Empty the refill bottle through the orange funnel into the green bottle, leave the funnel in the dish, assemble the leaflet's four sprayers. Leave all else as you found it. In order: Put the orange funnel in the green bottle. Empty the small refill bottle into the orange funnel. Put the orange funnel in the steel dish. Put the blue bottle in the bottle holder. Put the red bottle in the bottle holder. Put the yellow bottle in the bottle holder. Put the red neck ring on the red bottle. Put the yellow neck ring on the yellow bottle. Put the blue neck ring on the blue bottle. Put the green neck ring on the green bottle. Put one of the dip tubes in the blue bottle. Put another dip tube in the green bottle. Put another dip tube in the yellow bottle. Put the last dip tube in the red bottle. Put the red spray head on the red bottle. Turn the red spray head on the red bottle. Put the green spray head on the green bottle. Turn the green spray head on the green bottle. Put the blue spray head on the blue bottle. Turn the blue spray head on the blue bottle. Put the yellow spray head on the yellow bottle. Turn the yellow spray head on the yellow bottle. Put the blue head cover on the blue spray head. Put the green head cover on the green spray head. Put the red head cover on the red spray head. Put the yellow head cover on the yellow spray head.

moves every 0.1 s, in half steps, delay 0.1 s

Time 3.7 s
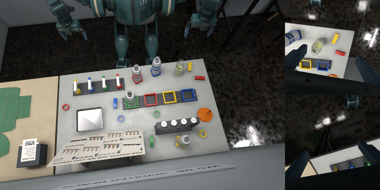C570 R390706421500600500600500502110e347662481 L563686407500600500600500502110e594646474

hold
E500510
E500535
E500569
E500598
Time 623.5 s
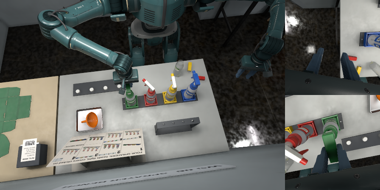C570 R472698339500600501401500488021e406624370 L617695350498599486401500513040e645641428

R500506500
R500506500
R500506500
R500506498
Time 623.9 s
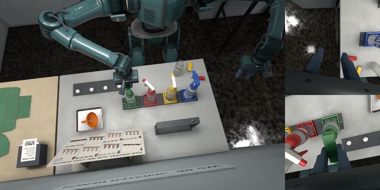C570 R472699339500600501401500488021e406625370 L617695350498599486401500513040e645641428

R500506498
R500506500
R500506500
R500506500
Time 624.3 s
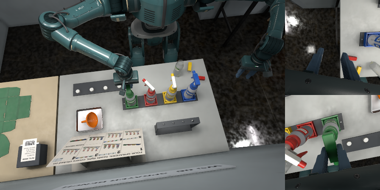C570 R472700339500600501401500488021e407625370 L617695350498599486401500513040e645641428

R500506500
R500506502
R500506502
R500506500
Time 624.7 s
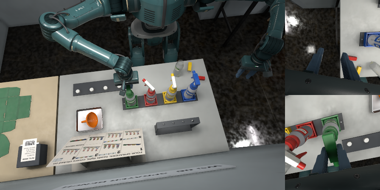C570 R472702339500600501401500488021e407626370 L617695350498599486401500513040e645641428

R500506498
R500506498
R500500500
hold
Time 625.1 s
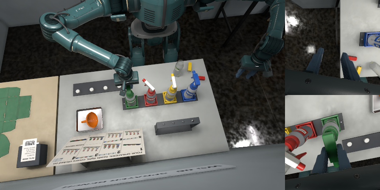C570 R472702339500600501401500488021e407626369 L617695350498599486401500513040e645641428

hold
hold
hold
hold
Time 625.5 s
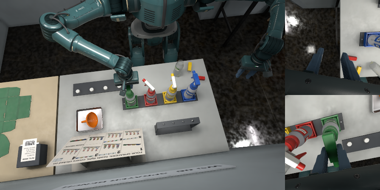C570 R472702339500600501401500488021e407626369 L617695350498599486401500513040e645641428

hold
hold
hold
hold
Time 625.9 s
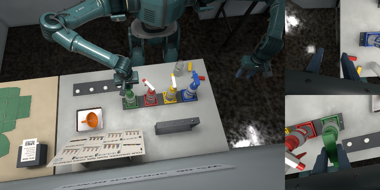C570 R472702339500600501401500488021e407626369 L617695350498599486401500513040e645641428

hold
hold
hold
hold
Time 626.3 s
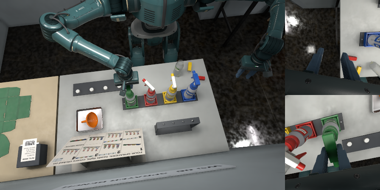C570 R472702339500600501401500488021e407626369 L617695350498599486401500513040e645641428

hold
hold
hold
hold
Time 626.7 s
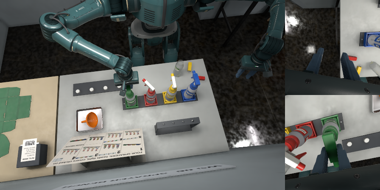C570 R472702339500600501401500488021e407626369 L617695350498599486401500513040e645641428

hold
hold
hold
hold
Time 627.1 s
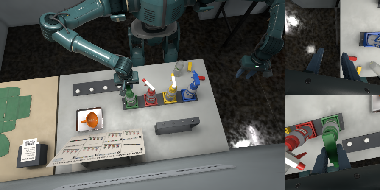C570 R472702339500600501401500488021e407626369 L617695350498599486401500513040e645641428

hold
hold
hold
hold
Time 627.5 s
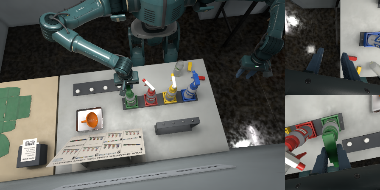C570 R472702339500600501401500488021e407626369 L617695350498599486401500513040e645641428

hold
hold
hold
hold
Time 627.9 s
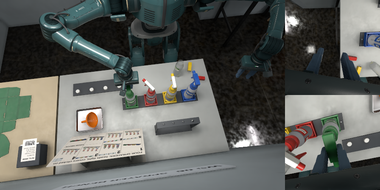C570 R472702339500600501401500488021e407626369 L617695350498599486401500513040e645641428

hold
hold
hold
hold
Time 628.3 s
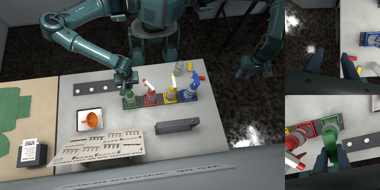C570 R472702339500600501401500488021e407626369 L617695350498599486401500513040e645641428

hold
hold
hold
hold
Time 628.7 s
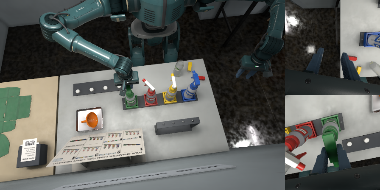C570 R472702339500600501401500488021e407626369 L617695350498599486401500513040e645641428

hold
hold
hold
hold
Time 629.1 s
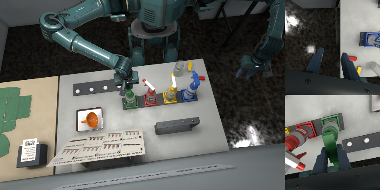C570 R472702339500600501401500488021e407626369 L617695350498599486401500513040e645641428

hold
hold
hold
hold
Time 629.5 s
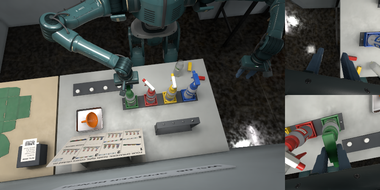C570 R472702339500600501401500488021e407626369 L617695350498599486401500513040e645641428

hold
hold
hold
hold
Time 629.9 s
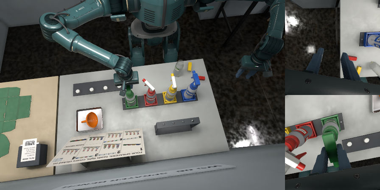C570 R472702339500600501401500488021e407626369 L617695350498599486401500513040e645641428

R500496498
R500494498
R500494500
R500496500
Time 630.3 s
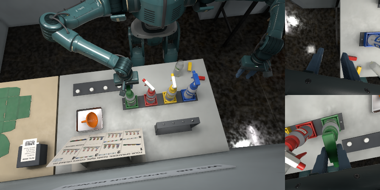C570 R472702339500600501401500488021e407626369 L617695350498599486401500513040e645641428

hold
hold
hold
hold
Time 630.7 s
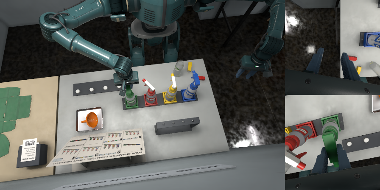C570 R472701339500600501401500488021e407626369 L617695350498599486401500513040e645641428

hold
hold
hold
hold
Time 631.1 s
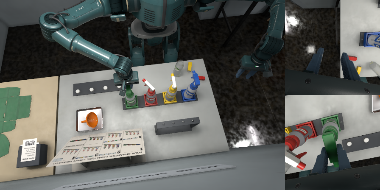C570 R472701339500600501401500488021e407626369 L617695350498599486401500513040e645641428

hold
hold
hold
hold
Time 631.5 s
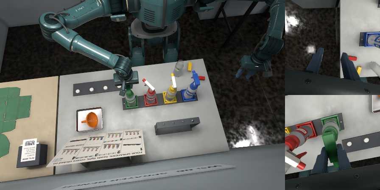C570 R472701339500600501401500488021e407626369 L617695350498599486401500513040e645641428

hold
hold
hold
hold
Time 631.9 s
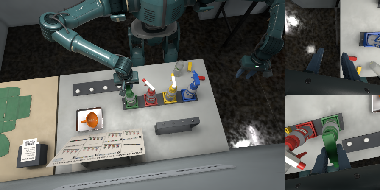C570 R472701339500600501401500488021e407626369 L617695350498599486401500513040e645641428

hold
R500502500
R500504500
R500504498
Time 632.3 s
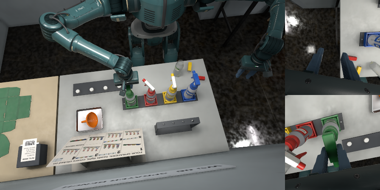C570 R472702339500600501401500488021e407626369 L617695350498599486401500513040e645641428

R500504498
hold
hold
hold
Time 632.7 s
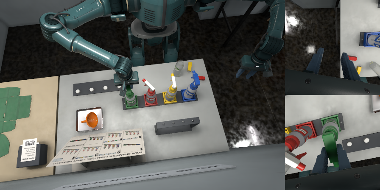C570 R472702339500600501401500488021e407626369 L617695350498599486401500513040e645641428

R498502500498500500516
hold
hold
hold
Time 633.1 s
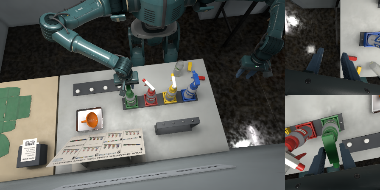C570 R472702339500600500401500488036e407626369 L617695350498599486401500513040e645641428

hold
hold
hold
hold
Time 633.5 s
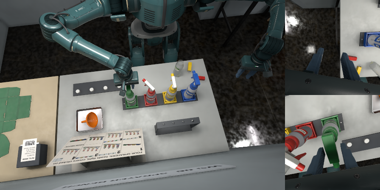C570 R472702339500600500401500488037e406626369 L617695350498599486401500513040e645641428

hold
hold
hold
hold
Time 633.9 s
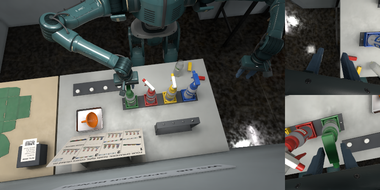C570 R472702339500600500401500488037e406626369 L617695350498599486401500513040e645641428

hold
hold
hold
hold
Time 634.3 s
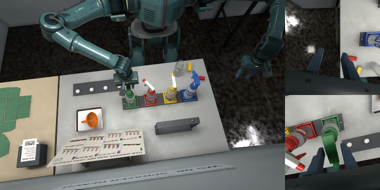C570 R472702339500600500401500488037e406626369 L617695350498599486401500513040e645641428

hold
hold
hold
hold
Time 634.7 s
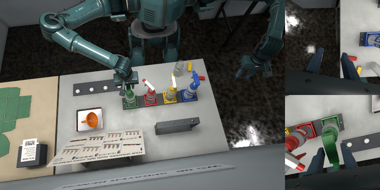C570 R472702339500600500401500488037e406626369 L617695350498599486401500513040e645641428

hold
hold
L498502502500496500500
R500498500 L495504505502492500500
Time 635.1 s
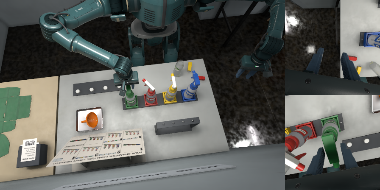C570 R472702339500600500401500488037e406626369 L617695350498599486401500513040e645641428

R500490498 L491508511502488500500
R502482498 L486510514502482500500
R502470500 L479514520504474501500
R500462502500500500506 L475516523506468503500
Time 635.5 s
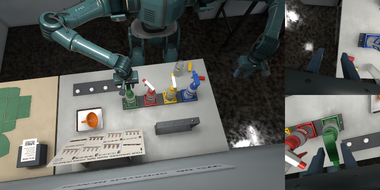C570 R472700339500600500401500488037e406626370 L615696352500599487400500502040e645642428

R490460503 L473518525506466503500
R479460503500500500504 L475518525506466503500
R465468508500498500500 L473518525506464501500
R450476512 L471518524506464501500
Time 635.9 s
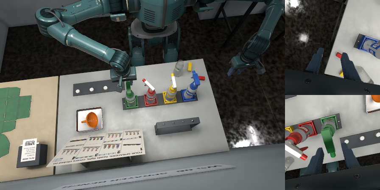C570 R469691339500600500401500488041e404624373 L609700358501600492403499477040e645642428

R434488514502498500500 L470518526506464503500
R422496514502496500504 L472518529506466503500
R417500516500496500500e450526562 L472518529506464503500
R417500516500496500500 L472520527506464503500
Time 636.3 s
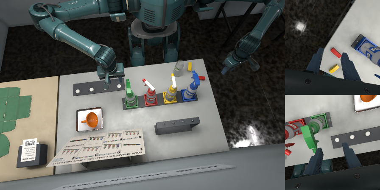C570 R454689342500600500401500486045e394627383 L603704363501600496412499452040e645643427

R416502513500496500500 L473522525506464503500
R414504513500496502504 L473526521504466501500
R415502515500496502500 L474532517502466500500
R417500516500496500500 L476534515502464500500
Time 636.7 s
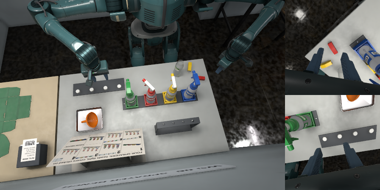C570 R436689345500600500402500483049e384635397 L597709368501600499428500431040e645644426

R419500516500496500500 L476538515502464500500e498502488
R420500514 L478540515500464500500
R430500513502498502500 L480542514500464500500
R442498511502498502504 L480542514500464502500
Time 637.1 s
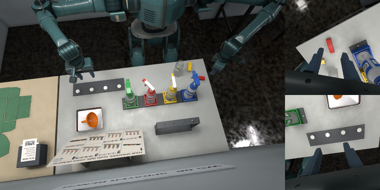C570 R419689349501600500402501480049e380645410 L593717372501600500449500414040e645645423

R459498505500498502500 L480542512500464502500
R475498503500498500500 L480542512500464500503
R488500502500500500497 L480542514500466500500
L482544514500470500500
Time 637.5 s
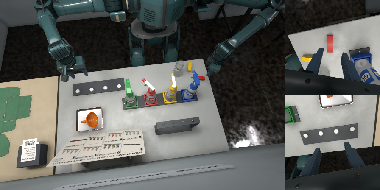C570 R412689350501600500402501479053e379649416 L588727374500600500473500404043e644648420

L485544510500474500496
L487544506500480500500e493512479
L492544503500488500497
L496542501500494500500
